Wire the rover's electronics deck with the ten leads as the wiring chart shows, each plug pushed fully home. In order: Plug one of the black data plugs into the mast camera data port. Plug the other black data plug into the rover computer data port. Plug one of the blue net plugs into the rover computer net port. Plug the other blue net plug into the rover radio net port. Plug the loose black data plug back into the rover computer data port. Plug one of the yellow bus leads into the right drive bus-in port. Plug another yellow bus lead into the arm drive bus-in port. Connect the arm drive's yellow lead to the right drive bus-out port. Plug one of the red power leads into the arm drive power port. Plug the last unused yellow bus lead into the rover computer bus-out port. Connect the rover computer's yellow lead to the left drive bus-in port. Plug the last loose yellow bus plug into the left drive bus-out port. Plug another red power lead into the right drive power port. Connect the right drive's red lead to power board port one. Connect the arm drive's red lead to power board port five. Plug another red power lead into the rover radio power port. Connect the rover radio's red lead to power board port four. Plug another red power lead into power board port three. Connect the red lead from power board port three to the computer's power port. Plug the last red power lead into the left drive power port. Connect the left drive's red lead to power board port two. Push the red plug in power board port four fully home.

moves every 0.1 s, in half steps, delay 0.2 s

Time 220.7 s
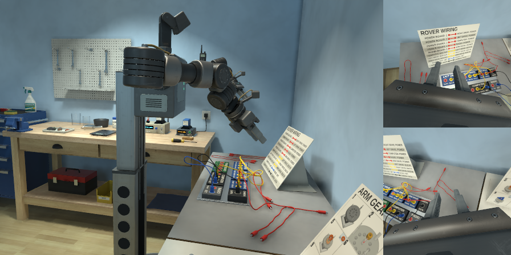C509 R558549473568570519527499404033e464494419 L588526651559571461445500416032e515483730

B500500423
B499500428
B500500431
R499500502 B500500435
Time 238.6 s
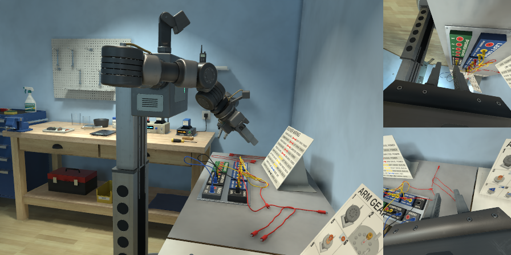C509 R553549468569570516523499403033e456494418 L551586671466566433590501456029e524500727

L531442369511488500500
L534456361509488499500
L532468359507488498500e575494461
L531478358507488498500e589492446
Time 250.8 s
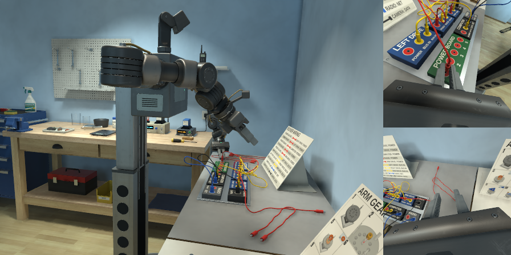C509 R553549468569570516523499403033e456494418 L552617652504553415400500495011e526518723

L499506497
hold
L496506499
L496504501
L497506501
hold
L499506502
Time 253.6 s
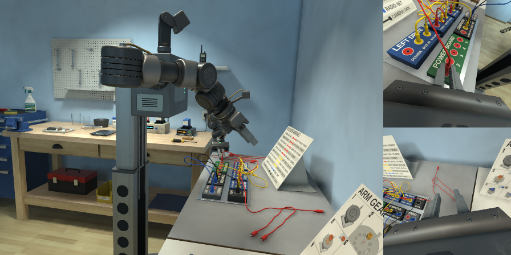C509 R553549468569570516523499403033e456494418 L551617652504552415400500495011e526518723

L503506510
L506506508
L501506504
L498504499
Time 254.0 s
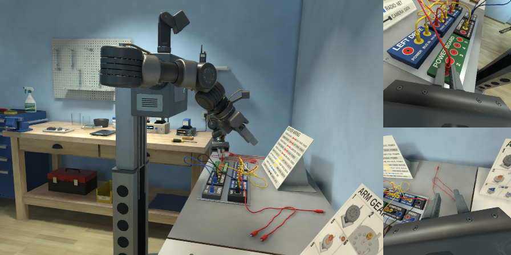C509 R553549468569570516523499403033e456494418 L552617653504552415400500495011e526518723

hold
L498504499
hold
L498506499
L498506499
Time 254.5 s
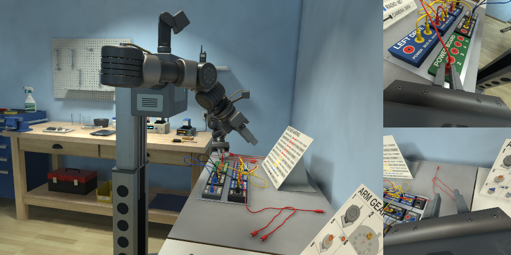C509 R553549468569570516523499403033e456494418 L552617653504553415400500495011e526518723

L500508500
L500508500
L500510500503498499500
hold
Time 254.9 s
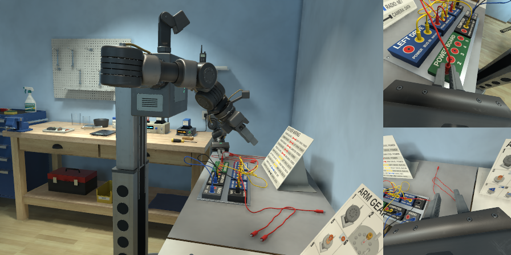C509 R553549468569570516523499403033e456494418 L552618653504553415400500495011e526518723

L500510500
L500510500500500500500
L500512500
L500512500500500500500
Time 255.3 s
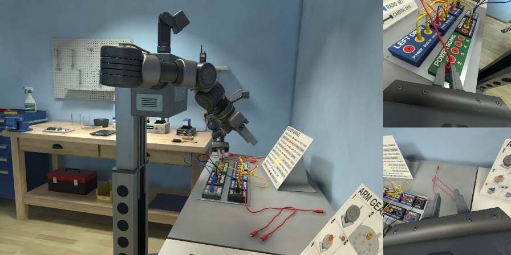C509 R552549468569570516523499403033e456494418 L552618653505553415400501494011e526519723

L500512500500500500500
hold
L500510500500500500500
hold
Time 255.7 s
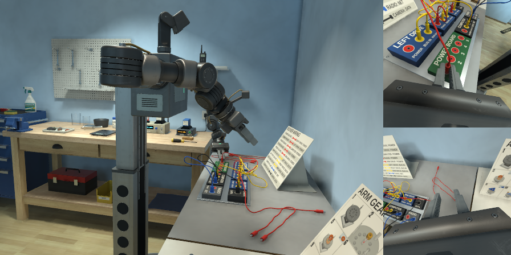C509 R553549468569570516523499403033e456494418 L552619653505551414400501494011e526520722

L500510500499500502500
L500510500
L500512500
L500512500500500500500
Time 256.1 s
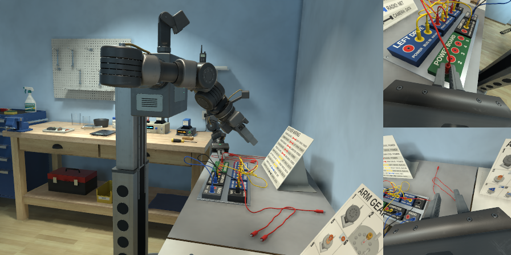C509 R552549468569570516523499403033e456494418 L552619653505550414400501495011e526521722

L502500501
hold
hold
hold
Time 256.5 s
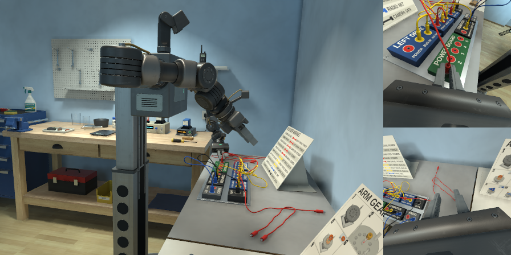C509 R552549468569570516523499403033e456494418 L552619653505549413400501495011e526521722

hold
R500500500500500500497 L502500501500500500521
R500500500500500500507
hold
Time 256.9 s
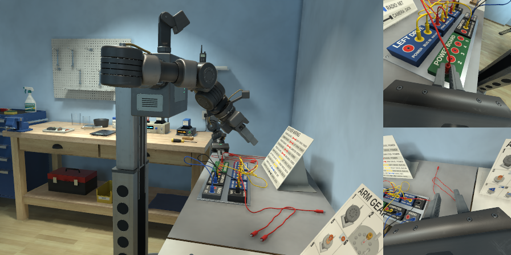C509 R553549468569570516523499403033e456494418 L552619653505550413400500495011e526521722

hold
hold
hold
R502502501 L497498503
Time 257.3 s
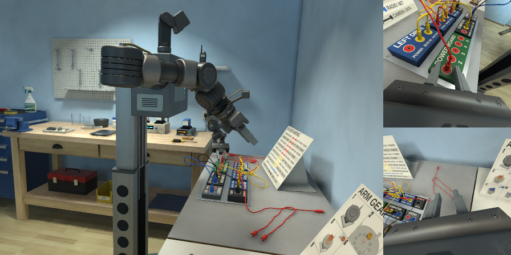C509 R553549468569570516523499403030e456494418 L552619653505550413400500495032e526521722

R508504503500502500500 L498490512
R518512508501504498500 L497478527
R539526522499508497500 L496460547
R564542535499512496500 L493448563
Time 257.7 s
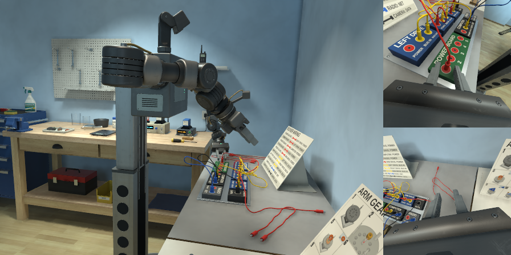C509 R554550469570570515522499403030e457494418 L552618655505550413400500495032e526520722

R590560544499514496500 L496444566
R611574552500514494500 L502446556
R623582556500514494500 L503450533500500500500
R626584557500514494500e646554555 L504442512500498500500
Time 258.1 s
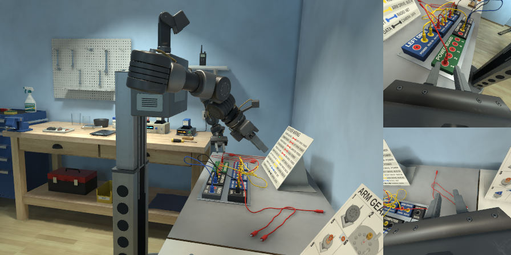C509 R566558475572569510515499401030e473496420 L551608666505550413400500495032e520512727

R626582559500514494500 L504418501502496501500
R629570562501512492500 L507388498503492503500
R634544566501514492500 L514368490509488505500
R641522568501514492500 L531366479514478507500
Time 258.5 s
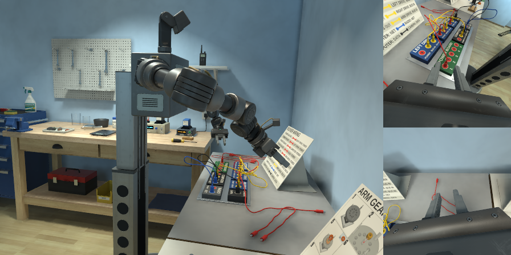C509 R591574486575566504506498400030e501506429 L552595669507551414400500492032e512503731

R639516568501516490500 L555382464519466511500
R633534563501516490500 L584408449521452512500e475494504
R618566556501516490500e581550615 L610444433523440512500
R597594544501512492500 L622460424522432510500
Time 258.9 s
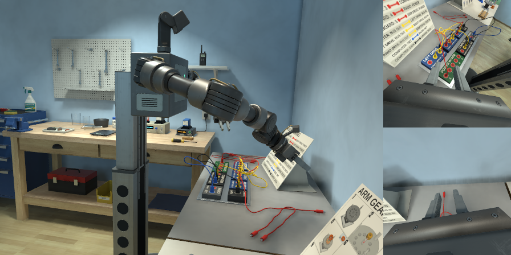C509 R616580499579562497497499400030e523515447 L559572664518560422403496475032e496493735

R561616532500508494500 L619446425517432506500
R532620518499506496500 L603424434511438500500
R511608506 L577416451506450496500
R502586501 L548428466504460495500
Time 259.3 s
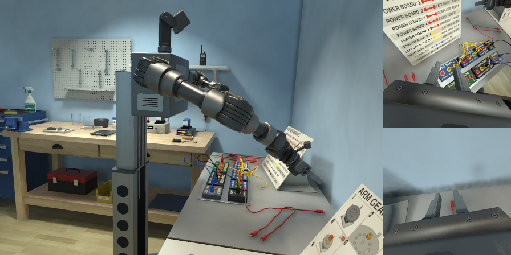C509 R633598508580559491489500401030e535526468 L581562651542571443422496437032e506495733

R499554497 L527456482501474496500
R499528497 L513480494501484498500
hold
L500500500
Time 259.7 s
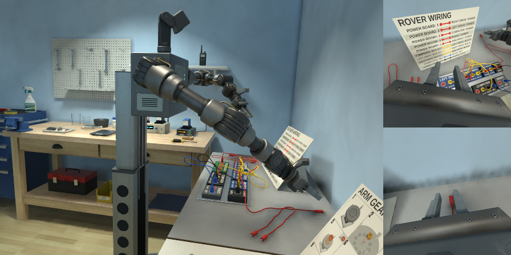C509 R634613508581558490488500401030e535537478 L590550645556570457439500421032e519495729

R500500500501500498500
hold
hold
R506510494500502500500
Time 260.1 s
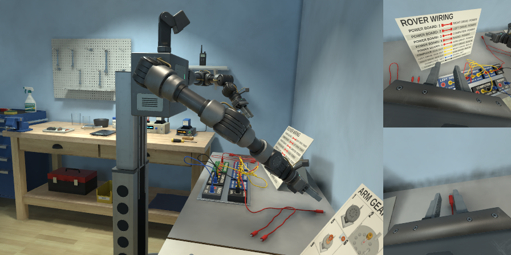C509 R634614508581557491488500401030e535538479 L590550645557570458441500420032e520495729

R512522491
R513538494499504502500 L500500500
R510548497
R504550499
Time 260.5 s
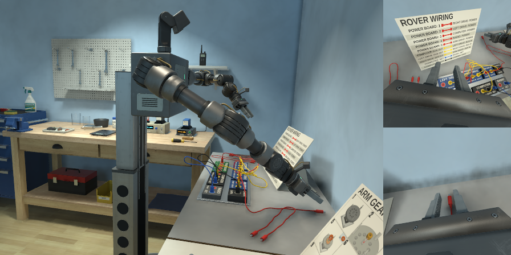C509 R635617507581557490487500401030e535539481 L590550645557571458441500420032e520495729

R500548500
R499536502
R498524499
hold
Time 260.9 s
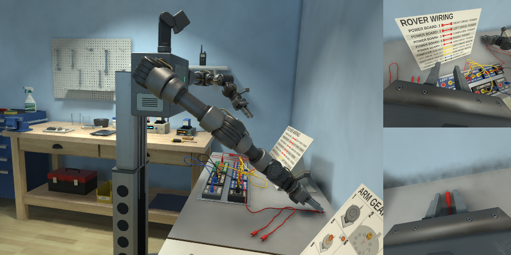C509 R636626507581558489486500401030e535545490 L590550645557571458441500420032e520495729

R498504499
hold
hold
R500502500500500500471
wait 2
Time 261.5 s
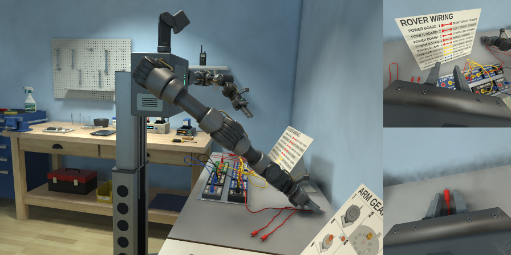C509 R636628507581558489486500401030e534547493 L590550645557570458441500420032e520495729

hold
hold
hold
R502496501
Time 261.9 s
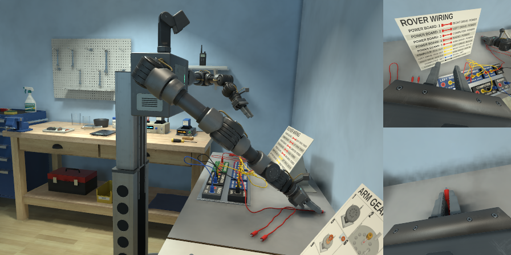C509 R636628507581557489486500401012e534547493 L590550645557570458441500420032e520495729

R502484501
R502458501
R501428496
R500412500502500501500
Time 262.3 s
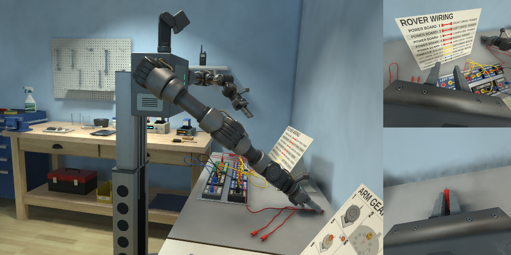C509 R636626507581558489486500401012e534547492 L590550645557571458441500420032e520495729

R497414508504500501500
R497412520506500502500
R498402529509500503500
R498382537513498505500e511436457
